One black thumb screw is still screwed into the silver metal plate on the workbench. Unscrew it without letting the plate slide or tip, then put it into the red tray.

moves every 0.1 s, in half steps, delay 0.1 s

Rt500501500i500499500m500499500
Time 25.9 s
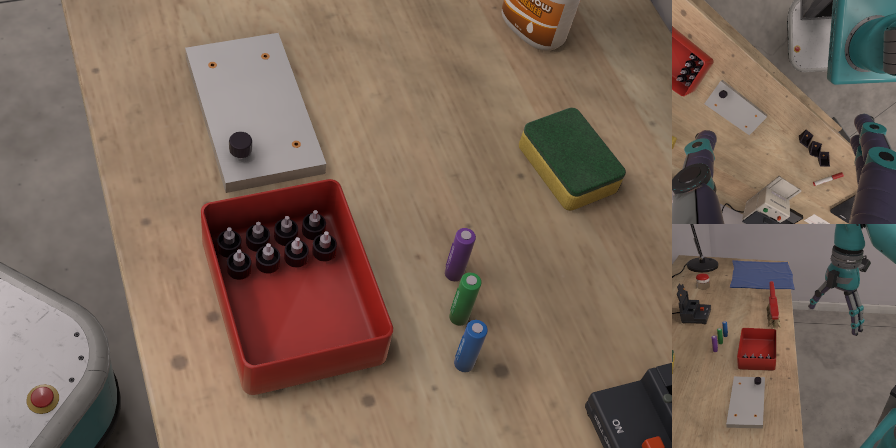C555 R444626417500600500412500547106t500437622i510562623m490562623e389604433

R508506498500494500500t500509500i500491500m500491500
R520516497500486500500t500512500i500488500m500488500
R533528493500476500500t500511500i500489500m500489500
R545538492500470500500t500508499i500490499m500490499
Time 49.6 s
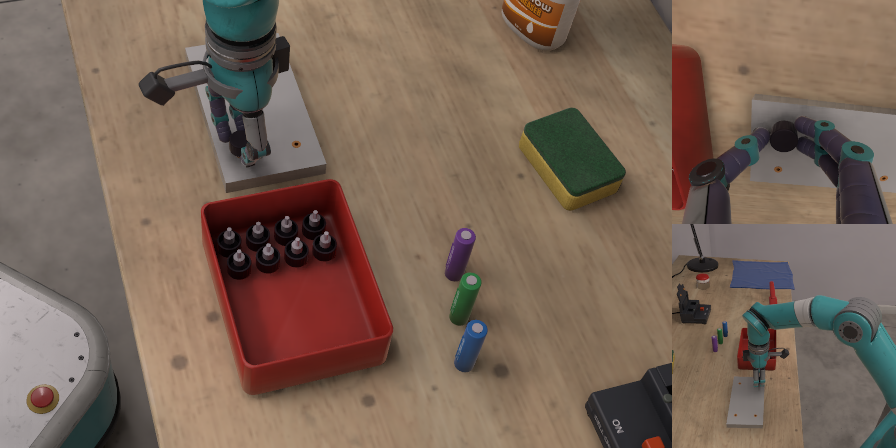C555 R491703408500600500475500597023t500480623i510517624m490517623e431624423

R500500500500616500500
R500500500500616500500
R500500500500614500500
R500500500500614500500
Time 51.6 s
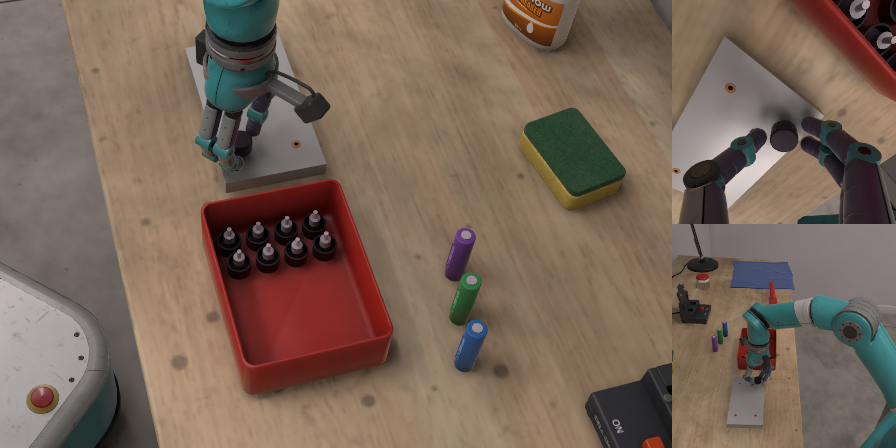C555 R491703408500600500439500421027t500479622i510521624m490520623e431624423

R500500500498616501500
R500500500500614500500
R500500500500614500500
R500500500500608500500
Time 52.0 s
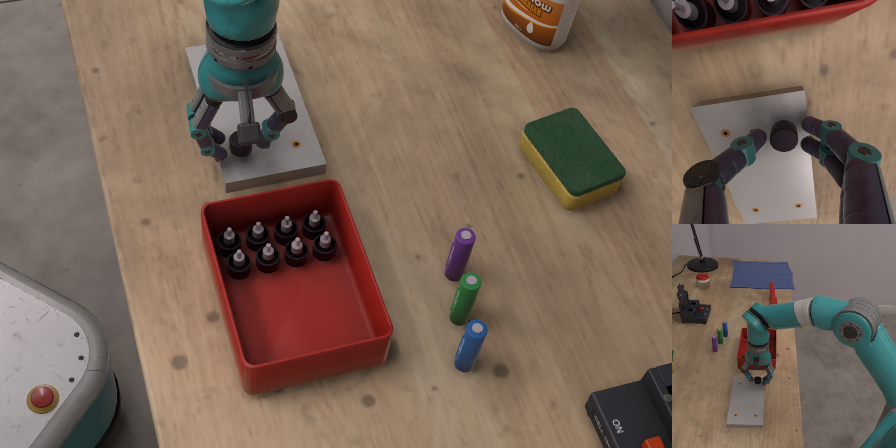C555 R491703408500600500400500492027t500479622i510521624m490520623e431624423

R500500500500570500500
hold
R500500500500504500500
hold
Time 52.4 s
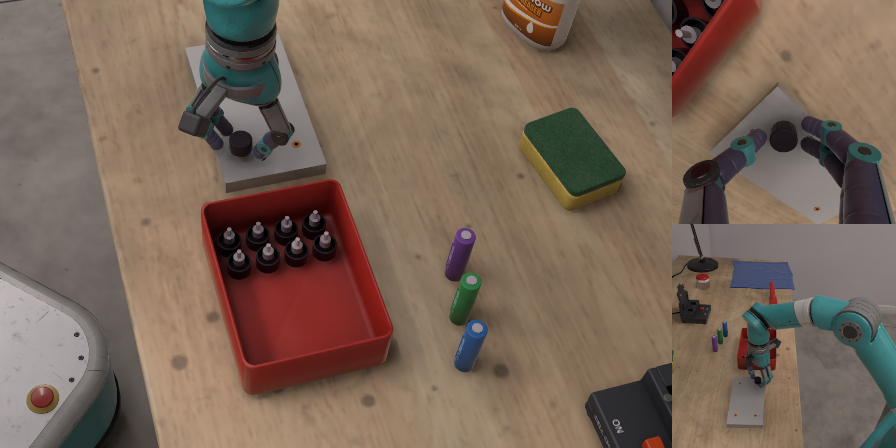C555 R491703408500600500409500542027t500479622i510521624m490520623e431624423

hold
R500500500500498500500t500504500i500494499m500496500
R500500500500494500500t500505500m500495500
R500500500500484500500i500494500m500495500
R500498500500468500500t500505500i500495500m500495500
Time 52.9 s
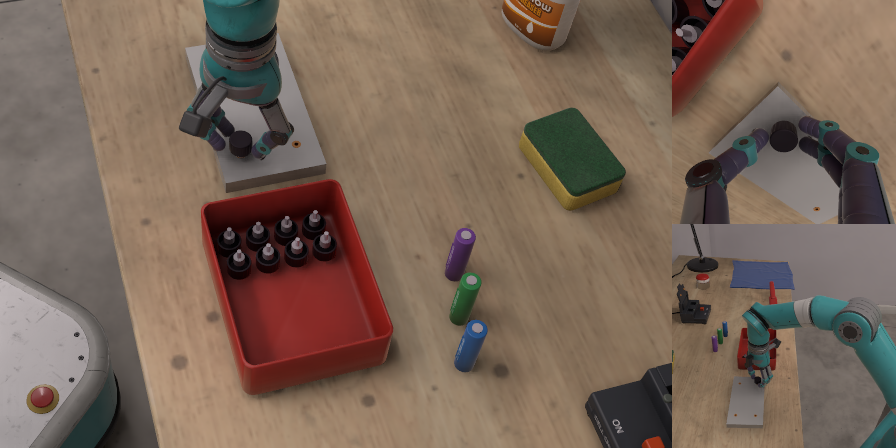C555 R491703408500600500408500539020t500482622i510516623m490517623e431624423

R500498500500434500500t500499500i500495500m500495500
R500500500500404500500t500499500i500494500m500495500
R500500500500388500500t500502499i500499499m500499499
R500500500500384500500t500507498i500496498m500497498
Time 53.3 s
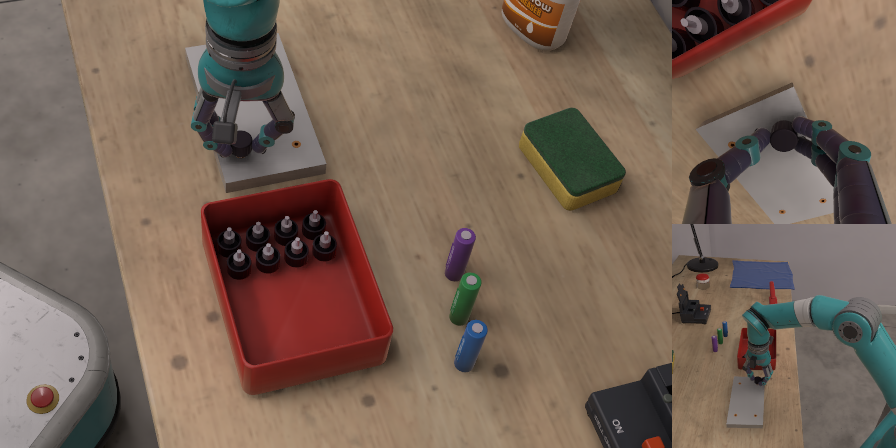C555 R491703408500600500401500488017t500482622i510513624m490513624e431624423

R500500500500384500500t500509497i500495497m500496498
R500500500500384500500
R500500500500384500500t500507498
R500500500500384500500
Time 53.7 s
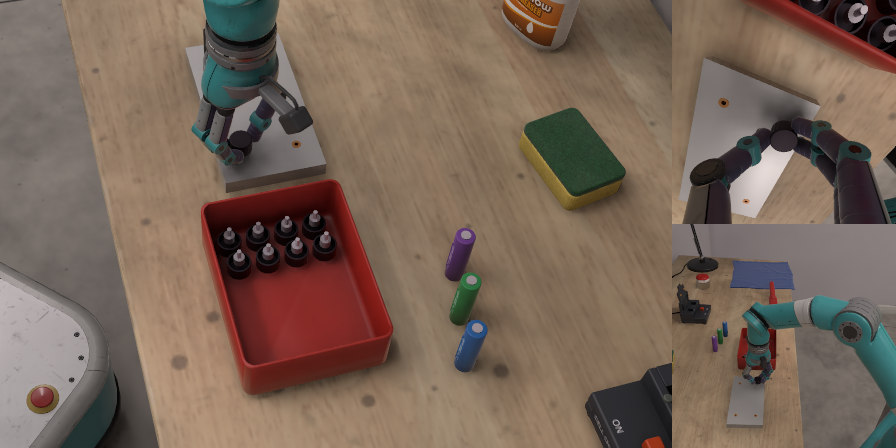C555 R491703408500600500442500418014t500484622i510513623m490513623e431624423

R500500500500386500500
R500498500500386500500
R500500500500386500500
R500500500500384500500
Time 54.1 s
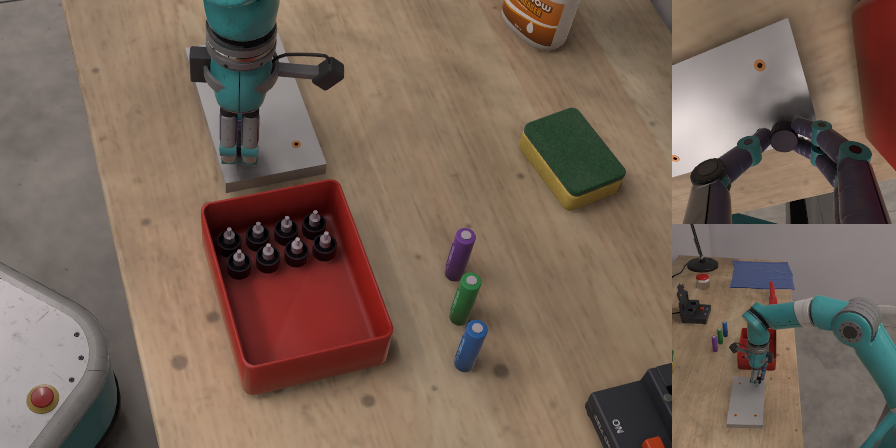C555 R491703408500600500510500401014t500484622i510513623m490513623e431624423

R500500500500384500500
R500500500500384500500
R500500500500384500500
R500500500500386500500
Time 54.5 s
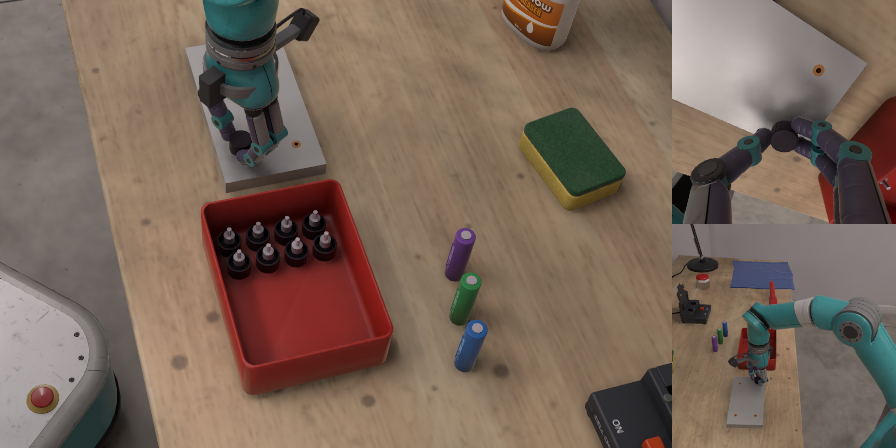C555 R491703408500600500581500441014t500484622i510513623m490513623e431624423

R500500500500386500500
R500500500500386500500
R500500500500384500500
R500500500498384501500
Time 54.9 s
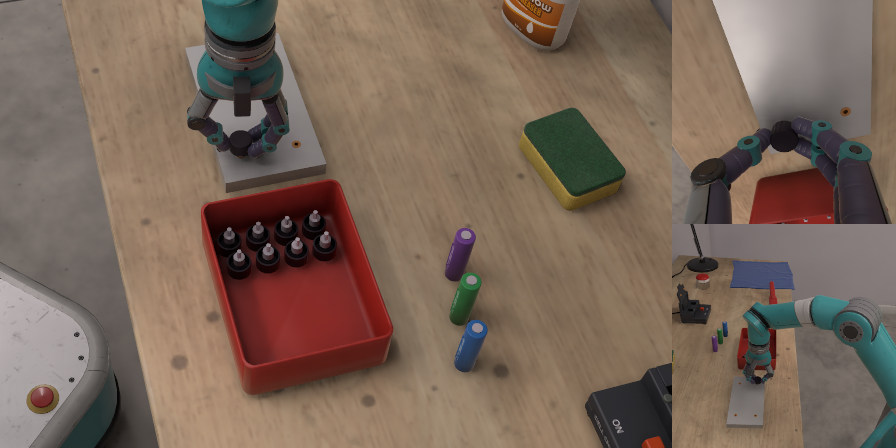C555 R491703408501600500596499529014t500484622i510513623m490513623e431624423

R500500500498384501500
R500500500501384502500
R500500500501384502500
R500500500500384500500
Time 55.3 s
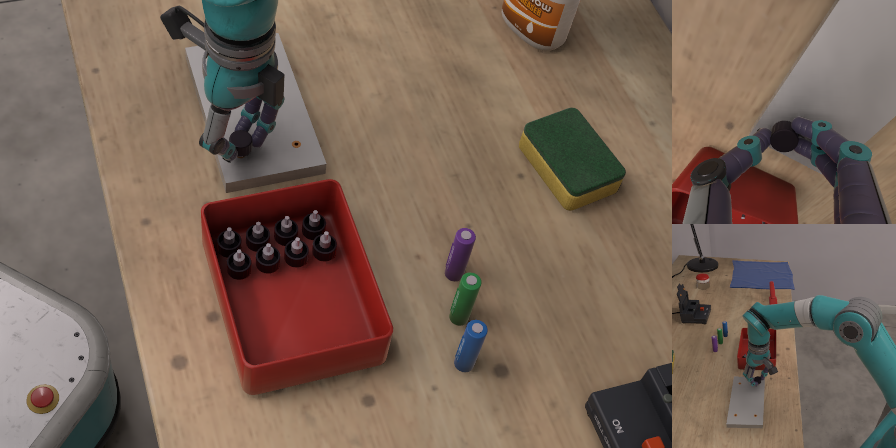C555 R491703408500600500542500591014t500484622i510513623m490513623e431624423

R501500502500386500500
R500500500500384500500
R500500500500386500500
R500500500500392500500
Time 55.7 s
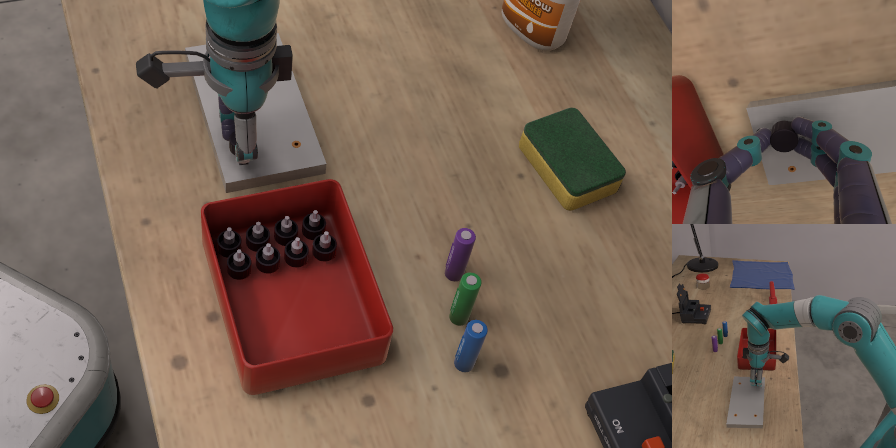C555 R491703408500600500472500596014t500484622i510513623m490513623e431624423

R500500500498430501500
hold
R500500500500496500500
hold
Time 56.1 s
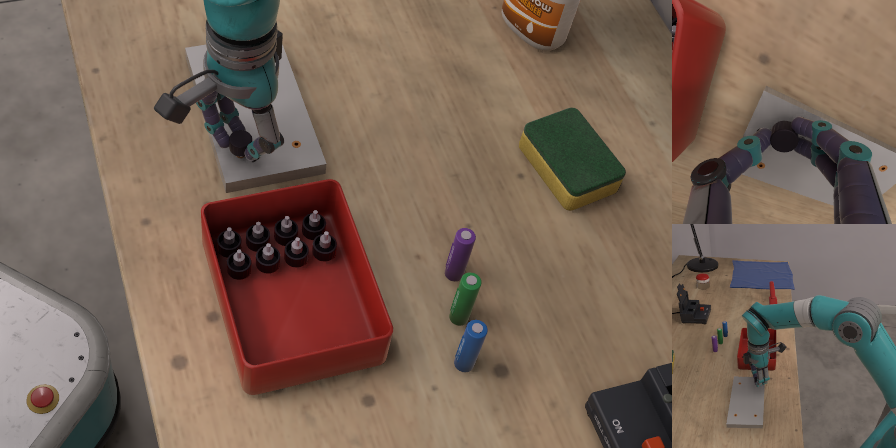C555 R491703408500600500428500569014t500484622i510513623m490513623e431624423

hold
R500500500500502500500t500505498i500496499m500496499
R500500500500506500500t500502500i500499500m500499500
R500500500500516500500t500499500i500501500m500501500
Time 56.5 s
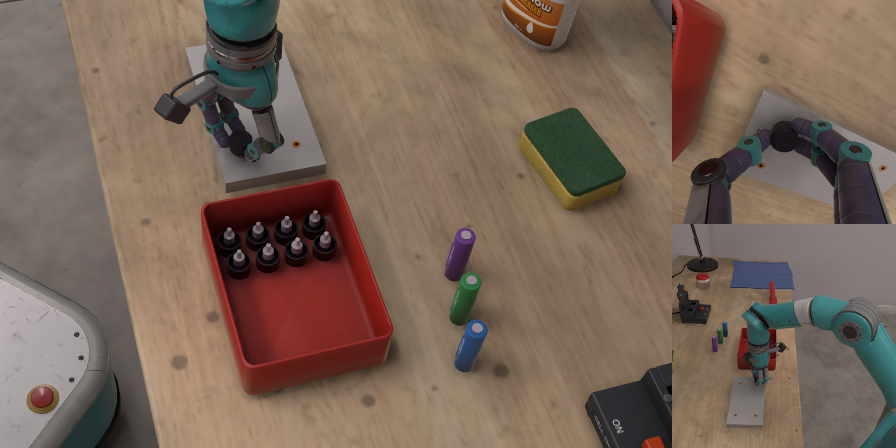C555 R491703408500600500428500570015t500484622i510513623m490513623e431624423

R500500500500532500500t500498500i500502500m500502500
R500500500500566500500t500497500i500503500m500503500
R500500500500596500500t500496500i500504500m500504500
R500500500500612500500
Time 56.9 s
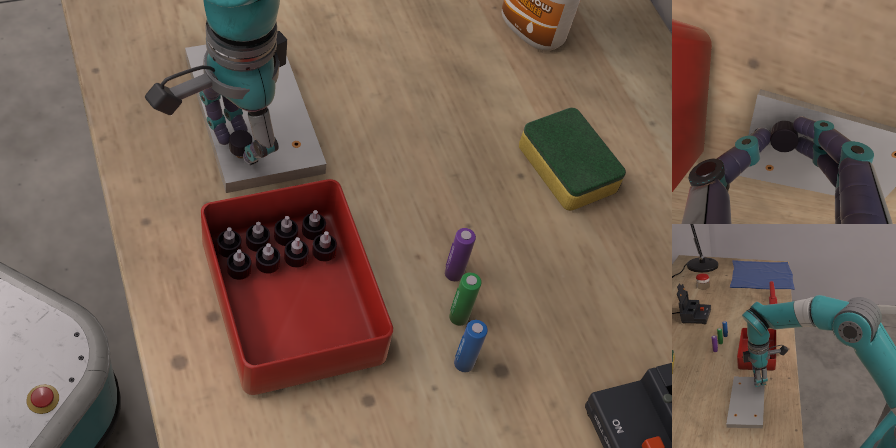C555 R491703408500600500457500590020t500481622i510515623m490515623e431624423

R500500500500614500500i500504500m500504500
R500500500500616500500
R501500502500616500500
R501500502500616500500
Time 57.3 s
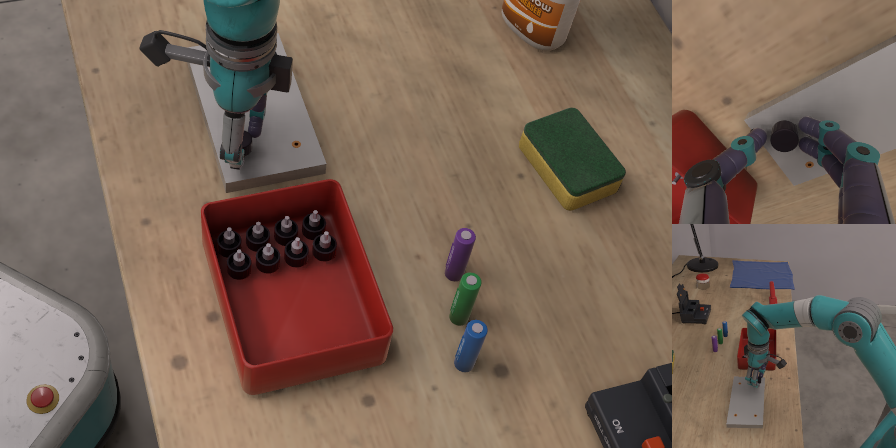C555 R491703408500600500527500596026t500479622i510519623m490519623e431624423

R500500500500616500500
R500500500499616498500
R500500500499616498500
R498498501500614500500
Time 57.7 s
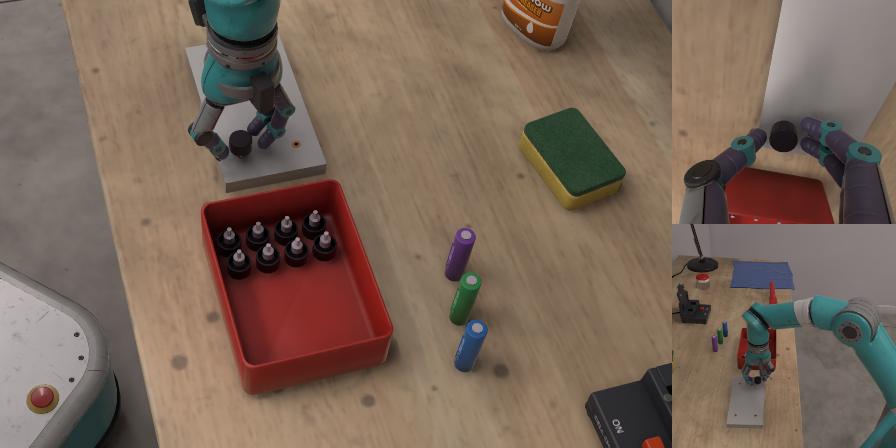C555 R491703408500600500593500536027t500479622i510520623m490520623e431624423

R500500500502614499500
R500500500500616500500
R500500500500616500500
R500500500500616500500
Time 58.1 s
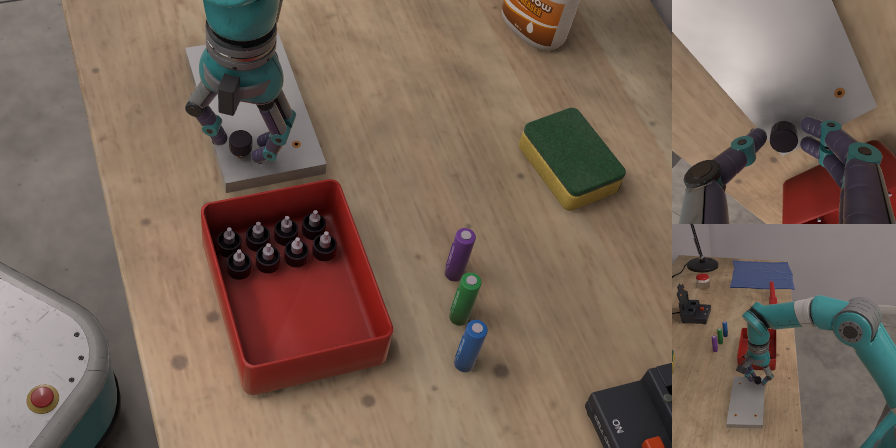C555 R491703408500600500589500455027t500479622i510520623m490520623e431624423

R500500500499616498500
R500500500500616500500
R500500500500614500500
R500500500500614500500
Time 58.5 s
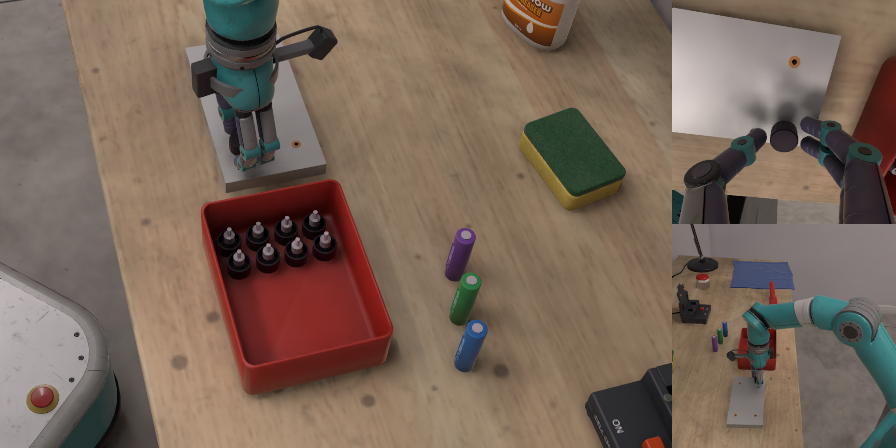C555 R491703408500600500527500404027t500479622i510520623m490520623e431624423

R500498500499616498500
R500498500500616500500
R500500500500616500500
R500502500500614500500
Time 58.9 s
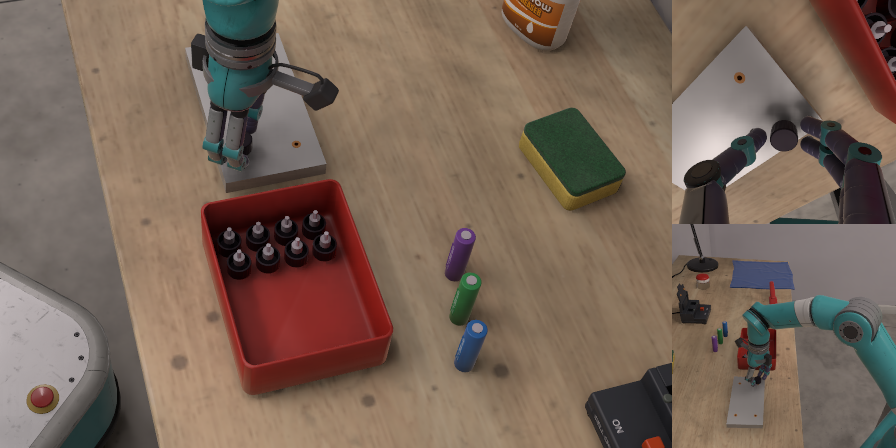C555 R491703408500600500447500415027t500479622i510520623m490520623e431624423

R500500500500614500500
R500500500500616500500
R500500500500616500500
R501500502500614500500
